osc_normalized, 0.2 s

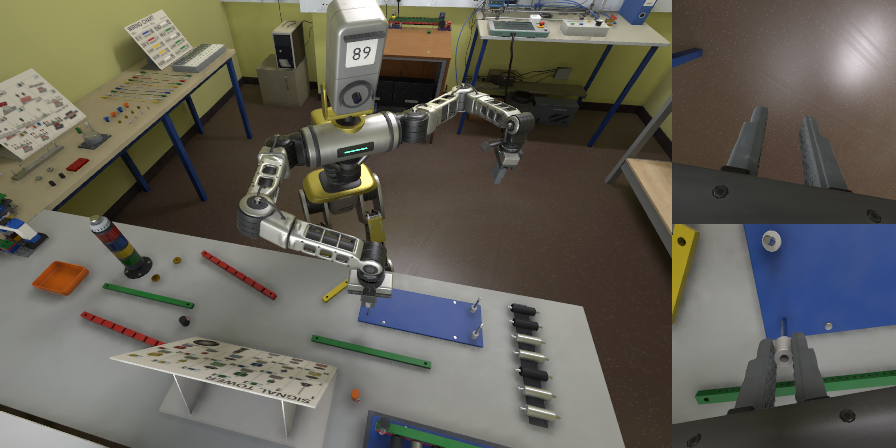R 487 -91 861, 1 0 -100, 43 90 0, 15. L 201 499 927, 0 0 -100, -90 43 0, 29. Base. Camera 874 -273 1665, -65 17 -74, 29 96 -4

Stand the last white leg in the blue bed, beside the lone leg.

[-0.001, 0.000, -0.121, 0.000, 0.000, 0.000, 1.00, 0.000, 0.000, 0.000, 0.000, 0.000, 0.000, 0.48, 0.000, 0.000, 0.000]
